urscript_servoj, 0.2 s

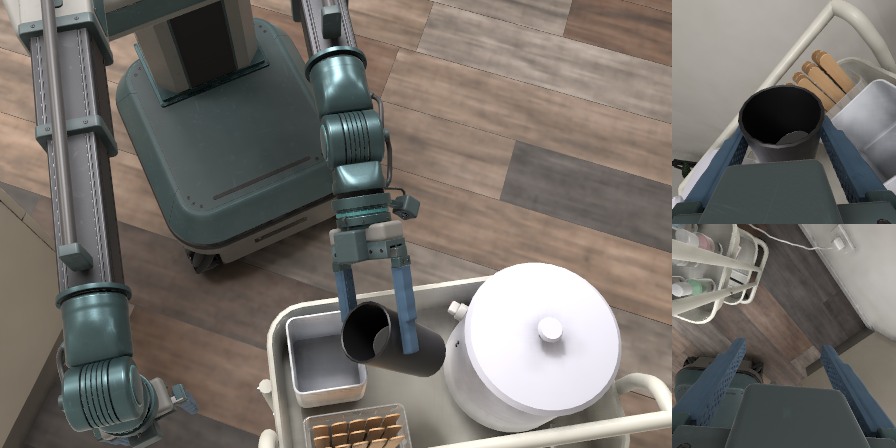R joints 13 119 166 0 -90 -13, 718 -323 759, 0 0 -100, 0 -100 0, 80. L joints -15 51 84 4 -23 -48, 778 -34 905, 88 -27 -39, -47 -61 -64, 69. Torso joints 509. Camera 919 -165 1707, -34 17 -92, 44 90 0
servoj([0.2251, 0.119, 0.166, -0.0001, -1.5715, -0.2251]) # right
rq_move(0) # right
servoj([-0.2652, 0.051, 0.084, 0.0690, -0.3989, -0.8442]) # left
rq_move(35) # left
set_torso([0.509])

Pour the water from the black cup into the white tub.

servoj([-0.2812, 0.052, 0.085, -0.0250, -0.4093, -0.8433]) # left
rq_move(54) # left
